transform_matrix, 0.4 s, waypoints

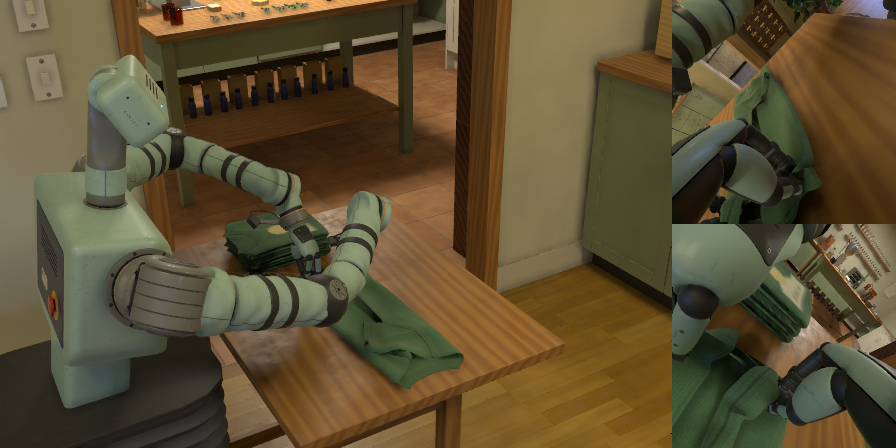R 580 123 33, 0 3 -100, 22 98 3, 0, tips 10 33 104, 18 39 105, 4 42 105. L 473 124 33, 0 1 -100, -18 98 1, 1, tips 12 -27 105, 18 -40 105, 4 -41 105. Base. Camera -127 -1206 903, 40 79 -45, 88 -47 -5
right matrix: -0.976 0.219 0.002 0.580 0.219 0.975 0.026 0.123 0.004 0.026 -1.000 0.033; gripper: 0.000; thumb: 0.010 0.033 0.104; index: 0.018 0.039 0.105; middle: 0.004 0.042 0.105
left matrix: -0.983 -0.181 0.003 0.473 -0.181 0.983 0.012 0.124 -0.005 0.011 -1.000 0.033; gripper: 0.001; thumb: 0.012 -0.027 0.105; index: 0.018 -0.040 0.105; middle: 0.004 -0.041 0.105
base: 0.000 0.000 0.000

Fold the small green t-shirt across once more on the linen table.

right matrix: -0.979 0.203 0.008 0.579 0.204 0.978 0.040 0.110 0.001 0.041 -0.999 0.069; thumb: 0.018 0.069 0.082; index: 0.014 0.015 0.088; middle: 0.004 0.028 0.097
left matrix: -0.985 -0.172 -0.013 0.472 -0.173 0.984 0.050 0.112 0.005 0.051 -0.999 0.069; gripper: 0.000; thumb: 0.018 -0.066 0.083; index: 0.015 -0.016 0.090; middle: 0.004 -0.028 0.097
